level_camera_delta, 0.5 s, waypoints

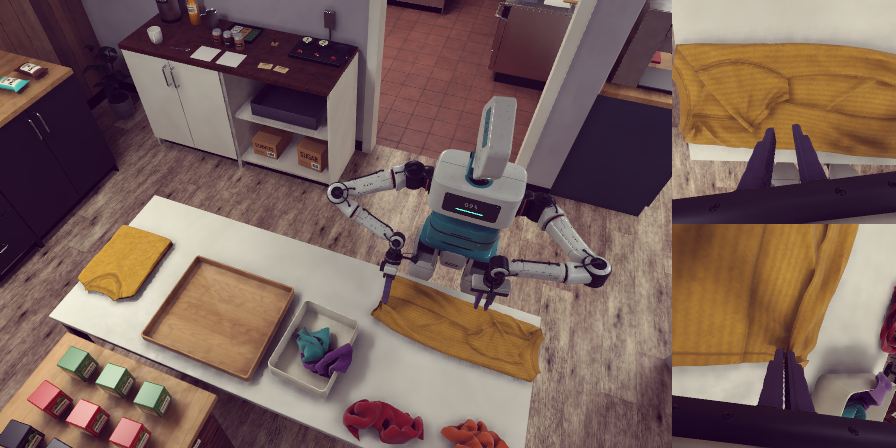R 193 1671 982, -16 83 -53, -24 -56 -80, 4. L 539 1549 882, 0 100 0, -98 0 20, 25. Base. Camera 1721, 0 77 64, 100 1 0

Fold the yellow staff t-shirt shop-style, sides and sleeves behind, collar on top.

R500500500500500500502 L538535494500471500505 B500500500
